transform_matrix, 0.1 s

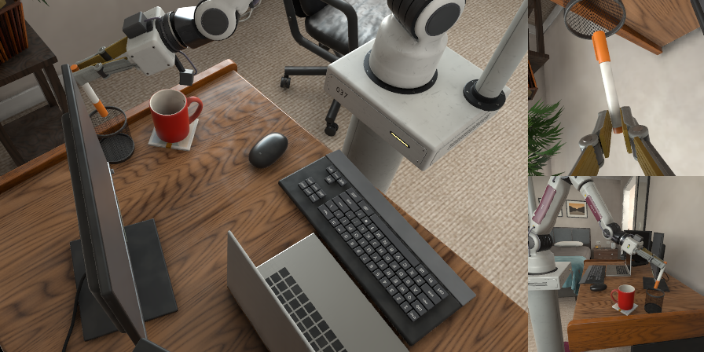R 618 -285 233, 71 -53 -46, 60 80 0, 14. Camera 800 399 843, -39 -41 -82, -77 64 4
matrix: -0.362 0.601 0.713 0.618 0.277 0.799 -0.534 -0.285 -0.890 0.004 -0.455 0.233; gripper: 0.014

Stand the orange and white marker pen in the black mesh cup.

matrix: -0.369 0.601 0.709 0.618 0.275 0.799 -0.534 -0.285 -0.888 -0.002 -0.460 0.203; gripper: 0.000
